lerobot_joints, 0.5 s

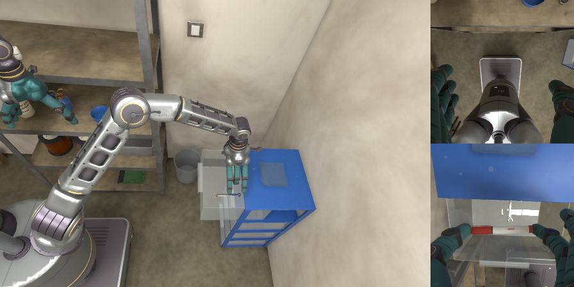R joints 20 32 -63 83 27 56 95, 361 -898 954, 3 -11 -99, -100 -4 -3, 131, tips 0 -83 232, 37 131 228, 0 76 234, -37 132 229. L joints -39 11 0 108 -16 75 135, 452 -23 1184, 0 0 -100, 0 -100 0, 202, tips 0 120 232, 37 -117 234, 0 -117 234, -37 -117 234. Torso joints 5. Camera -264 -627 2049, 57 -13 -81, -5 -99 13
{"right_j1.pos": 19.9, "right_j2.pos": 32.4, "right_j3.pos": -63.2, "right_j4.pos": 82.7, "right_j5.pos": 27.4, "right_j6.pos": 55.7, "right_j7.pos": 94.9, "right_grip.pos": 65, "right_thumb_x.pos": 0.0, "right_thumb_y.pos": -83.1, "right_thumb_z.pos": 231.8, "right_index_x.pos": 36.8, "right_index_y.pos": 131.3, "right_index_z.pos": 228.5, "right_middle_x.pos": 0.0, "right_middle_y.pos": 76.2, "right_middle_z.pos": 234.2, "right_ring_x.pos": -36.8, "right_ring_y.pos": 131.8, "right_ring_z.pos": 228.7, "left_j1.pos": -38.7, "left_j2.pos": 10.6, "left_j3.pos": 0.1, "left_j4.pos": 108.1, "left_j5.pos": -16.1, "left_j6.pos": 74.9, "left_j7.pos": 134.9, "left_grip.pos": 100, "left_thumb_x.pos": 0.0, "left_thumb_y.pos": 119.6, "left_thumb_z.pos": 231.8, "left_index_x.pos": 36.8, "left_index_y.pos": -116.9, "left_index_z.pos": 234.5, "left_middle_x.pos": 0.0, "left_middle_y.pos": -116.9, "left_middle_z.pos": 234.5, "left_ring_x.pos": -36.8, "left_ring_y.pos": -116.9, "left_ring_z.pos": 234.5, "t1.pos": 5.2}

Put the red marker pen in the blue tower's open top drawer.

{"right_j1.pos": 18.6, "right_j2.pos": 33.8, "right_j3.pos": -60.4, "right_j4.pos": 90.1, "right_j5.pos": 29.1, "right_j6.pos": 54.8, "right_j7.pos": 96.0, "right_grip.pos": 58, "right_thumb_x.pos": 0.0, "right_thumb_y.pos": -77.2, "right_thumb_z.pos": 232.3, "right_index_x.pos": 36.9, "right_index_y.pos": 131.4, "right_index_z.pos": 228.4, "right_middle_x.pos": 0.0, "right_middle_y.pos": 68.1, "right_middle_z.pos": 234.2, "right_ring_x.pos": -36.9, "right_ring_y.pos": 132.2, "right_ring_z.pos": 228.7, "left_j1.pos": -38.7, "left_j2.pos": 10.5, "left_j3.pos": 0.1, "left_j4.pos": 108.2, "left_j5.pos": -16.1, "left_j6.pos": 74.8, "left_j7.pos": 135.0, "left_grip.pos": 100, "left_thumb_x.pos": 0.0, "left_thumb_y.pos": 119.6, "left_thumb_z.pos": 231.8, "left_index_x.pos": 36.8, "left_index_y.pos": -116.9, "left_index_z.pos": 234.5, "left_middle_x.pos": 0.0, "left_middle_y.pos": -116.9, "left_middle_z.pos": 234.5, "left_ring_x.pos": -36.8, "left_ring_y.pos": -116.9, "left_ring_z.pos": 234.5, "t1.pos": 5.3}
